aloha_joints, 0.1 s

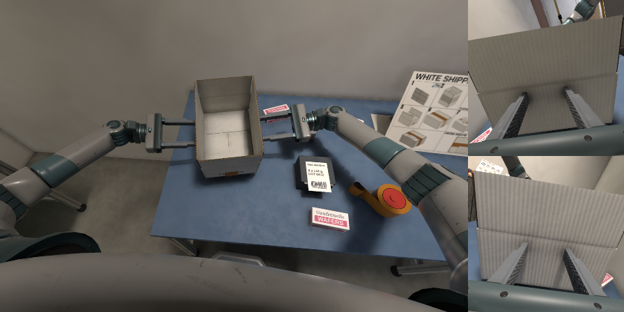R joints 48 29 -66 67 142 -65 66, 610 -13 932, -18 97 -17, 95 22 24, 70. L joints 18 52 -39 92 140 -49 69, 559 205 932, 26 -95 -16, -95 -22 -24, 70. Torso joints 805. Base. Head 8 58. Camera 124 11 1516, 52 7 -85, 14 -99 0
[0.321, 0.908, -0.676, 1.608, 2.452, -0.854, 1.199, 0.55, 0.843, 0.510, -1.160, 1.168, 2.482, -1.136, 1.148, 0.55, 0.805, 0.000, 0.000, 0.000, 0.139, 1.011]

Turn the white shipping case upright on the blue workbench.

[0.371, 0.896, -0.753, 1.546, 2.485, -0.882, 1.321, 0.55, 0.857, 0.476, -1.204, 1.097, 2.503, -1.170, 1.275, 0.55, 0.805, 0.000, 0.000, 0.000, 0.138, 1.011]
